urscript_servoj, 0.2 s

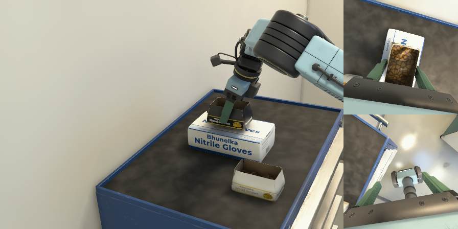R joints 101 7 -81 78 -82 102 -108, 455 15 155, 0 0 -100, 0 -100 0, 110. L joints -39 133 25 92 103 -62 73, 511 446 106, 24 24 -94, 71 -71 1, 72. Torso joints 291. Camera -482 836 622, 88 -20 -43, -25 -97 -6
servoj([1.7608, 0.1294, -1.4114, 1.3542, -1.4232, 1.7884, -1.8848]) # right
rq_move(0) # right
servoj([-0.6749, 2.3163, 0.4301, 1.6082, 1.8002, -1.0819, 1.2732]) # left
rq_move(88) # left
set_torso([0.291])

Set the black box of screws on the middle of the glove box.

servoj([1.7607, 0.1313, -1.4108, 1.3577, -1.4228, 1.7881, -1.8832]) # right
servoj([-0.6765, 2.3213, 0.4324, 1.6128, 1.7986, -1.0795, 1.2822]) # left
rq_move(102) # left
